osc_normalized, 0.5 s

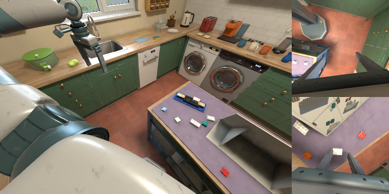R 627 -685 938, -1 1 -100, 93 36 0, 60. L 400 542 1205, 0 0 -100, 0 100 0, 128. Base. Camera 120 38 1535, 54 32 -78, 51 -86 0

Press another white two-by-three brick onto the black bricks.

[-0.005, -0.037, -0.008, 0.000, 0.000, 0.000, 0.06, 0.000, 0.000, 0.000, 0.000, 0.000, 0.000, -1.00, 0.000, 0.000, 0.000]
